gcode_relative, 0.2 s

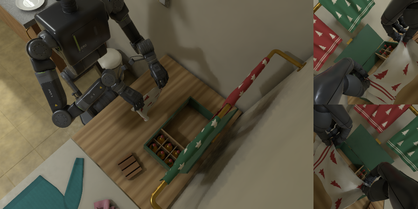R 444 -32 1025, 27 0 -96, 92 30 26, 0, tips 15 45 122, 16 59 126, 5 57 125, -13 52 122, -27 54 109. L 446 132 1028, 28 0 -96, -92 29 -26, 0, tips 16 -45 121, 19 -60 125, 3 -55 124, -13 -52 122, -28 -54 109. Base. Camera 778 -359 2052, -23 35 -91, 74 67 7

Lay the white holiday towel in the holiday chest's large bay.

T1 G91 G1 X17.7 Y2.5 Z11.7 A0.0 B-0.8 C0.0 S0.0
T2 G91 G1 X17.4 Y1.6 Z11.1 A0.3 B-0.4 C0.0 S0.0
